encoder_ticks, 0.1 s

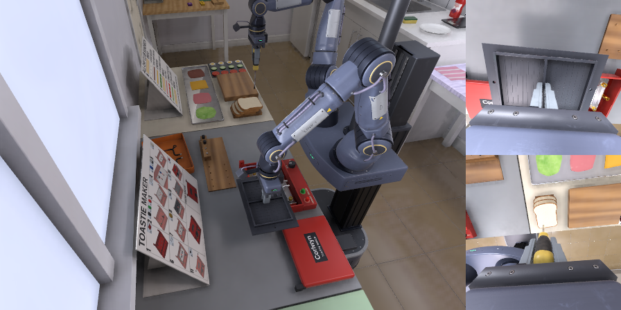R joints -31 -10 -36 105 -26 82 -1, 320 -353 1110, 0 0 -100, 0 -100 0, 29. L joints -18 28 -32 104 -7 48 -5, 444 282 938, 0 0 -100, 1 -100 0, 5. Torso joints 523. Base. Camera 662 840 1691, -14 -71 -69, -98 20 -1
1698,1931,1639,3244,1749,2982,2033,29,1847,2367,1687,3235,1964,2590,1987,5,523,0,0,2048

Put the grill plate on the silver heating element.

1698,1931,1639,3244,1749,2982,2033,0,1805,2356,1685,3273,1955,2576,2031,0,523,0,0,2048
